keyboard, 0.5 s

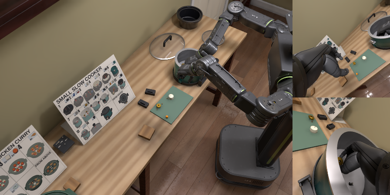R 255 1332 1197, -2 99 -15, -99 0 11, 17, tips 15 19 105, 13 60 105, 6 38 59, -9 35 52, -18 34 47. L 184 1080 928, 1 100 1, 76 0 -65, 20, tips 13 -17 104, 13 -62 105, 6 -37 62, -9 -34 55, -19 -34 49. Base. Camera 1399, 0 80 60, 100 0 0

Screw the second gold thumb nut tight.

R> x15 thumb -13 13 0 index 11 -12 -1 L> x1
